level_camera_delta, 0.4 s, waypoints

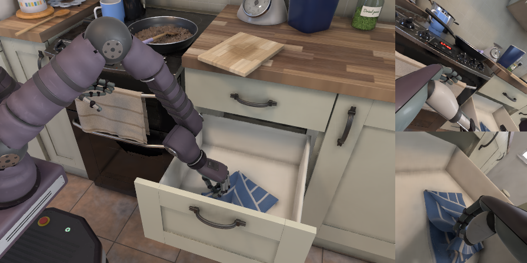R 52 831 702, 0 100 0, 100 0 -3, 0, tips 14 41 138, 21 44 141, 4 47 141, -13 43 136, -28 45 121. L -306 568 869, 94 33 -7, -8 1 -100, 114, tips 15 24 137, 21 -109 141, 4 -109 140, -13 -110 136, -28 -111 118. Camera 1391, 0 64 77, 100 0 0

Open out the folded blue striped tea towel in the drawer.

R502493502500499500500t505528486i497482490m501489494r500500500l500500500 L500500500t500497501i500503500m500503500r500503500l500502501
